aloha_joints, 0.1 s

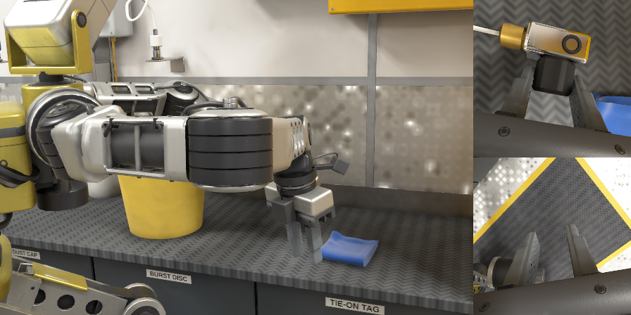R joints 106 68 -112 123 -96 73 -140, 393 -264 182, 17 5 -99, 26 -97 0, 31. L joints 87 12 -121 57 65 -58 95, 651 177 78, 50 31 -81, 52 -85 0, 39. Torso joints 103. Camera -25 -999 561, 36 90 -24, 92 -38 -4
[1.515, 0.213, -2.120, 0.996, 1.127, -1.007, 1.657, 0.35, 1.843, 1.189, -1.951, 2.154, -1.670, 1.276, -2.436, 0.28, 0.103]

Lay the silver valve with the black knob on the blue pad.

[1.516, 0.125, -2.118, 0.991, 1.115, -0.985, 1.622, 0.20, 1.843, 1.191, -1.951, 2.155, -1.670, 1.276, -2.436, 0.28, 0.103]
